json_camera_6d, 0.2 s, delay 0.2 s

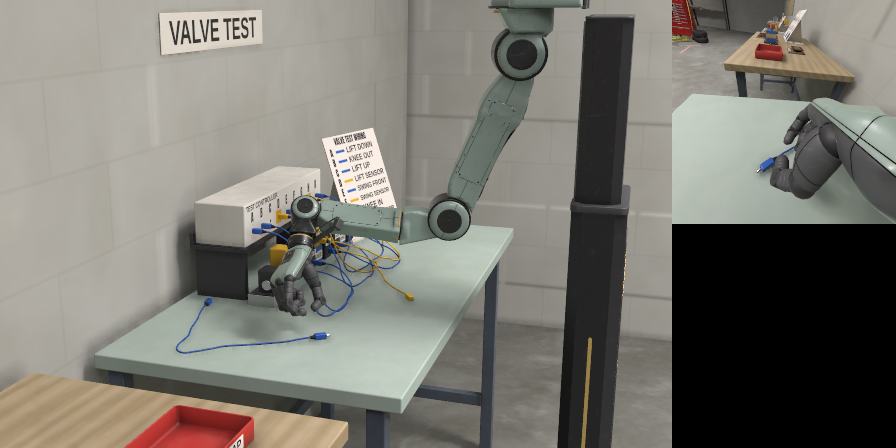R -60 206 2027, 35 93 -7, -65 18 -74, 10, tips 22 35 129, 24 78 130, 8 52 89, -14 48 80. Base. Camera 748, -1 -97 -24
{"arm": {"position": [-0.060, 0.206, 2.027], "rotation": [0.680, -0.305, -0.667, -0.645, 0.183, -0.742], "gripper": 0.010, "thumb": [0.022, 0.035, 0.129], "index": [0.024, 0.078, 0.130], "middle": [0.008, 0.052, 0.089], "ring": [-0.014, 0.048, 0.080]}, "base": [0.000, 0.000, 0.000]}

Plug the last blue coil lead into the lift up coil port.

{"arm": {"position": [-0.072, 0.207, 2.029], "rotation": [0.847, -0.405, -0.344, -0.267, 0.236, -0.934], "gripper": 0.011, "thumb": [0.023, 0.035, 0.129], "index": [0.024, 0.078, 0.130], "middle": [0.008, 0.053, 0.089], "ring": [-0.014, 0.048, 0.080]}, "base": [0.000, 0.000, 0.000]}
